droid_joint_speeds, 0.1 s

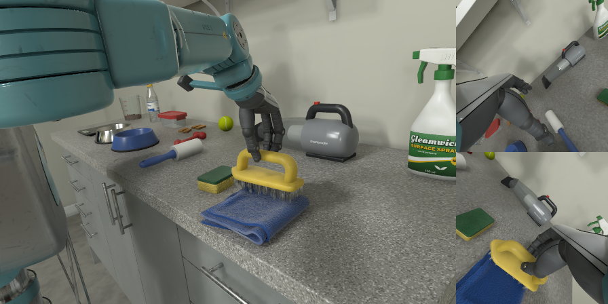R joints 128 88 -120 119 76 -57 27, 455 -390 118, 0 0 -100, 99 16 0, 21, tips 16 30 124, 21 65 125, 5 65 125. L joints 126 8 -80 88 -98 99 -102, 473 -23 344, 0 0 -100, -100 0 0, 96, tips 15 12 123, 21 -106 124, 4 -106 125. Torso joints 315. Camera 68 -784 291, 58 76 -29, 77 -63 -11

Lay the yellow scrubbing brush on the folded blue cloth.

[-0.10, 0.02, -0.05, -0.04, -0.07, 0.13, -0.02, 0.94, 0.000, 0.000, 0.000, 0.000, 0.000, 0.000, 0.000, 0.000, 0.000, 0.00, 0.00, 0.00, 0.00, 0.00, 0.00, 0.00, 0.00, 0.000, 0.000, 0.000, 0.000, 0.000, 0.000, 0.000, 0.000, 0.000, 0.000]
